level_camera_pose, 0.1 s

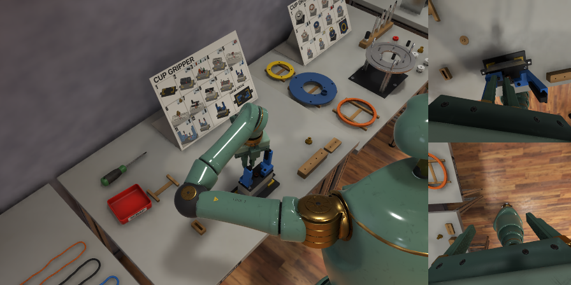R 756 952 880, 0 100 -1, 82 0 -57, 110. L 107 1033 787, 1 100 0, 95 0 32, 15. Base. Camera 1184, 0 76 65, 100 0 0
R689738470500600499582500443110 L527758447501600500595500532015 B500500500

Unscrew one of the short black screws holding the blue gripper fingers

L527762447500600500595500532015
